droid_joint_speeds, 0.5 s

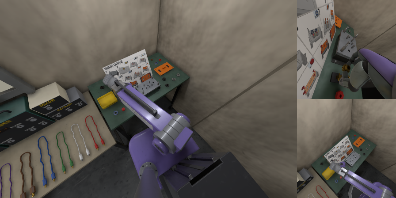R joints -19 83 49 -32 -101 118, 542 59 98, 0 0 -100, -18 -98 0, 2, tips 18 31 105, 18 63 105, 7 32 70, -7 29 65, -17 31 56. Torso joints 713. Base. Camera 15 141 826, 45 -23 -86, -46 -89 0

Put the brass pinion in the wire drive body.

[0.52, 0.06, -0.064, -0.07, 0.09, -0.24, 1.00, 0.000, 0.000, 0.000, 0.000, 0.000, 0.000, 0.000, 0.000, 0.000, 0.000, 0.000, 0.000, 0.000, 0.000, 0.000, 0.000, 0.000, 0.000, 0.000]
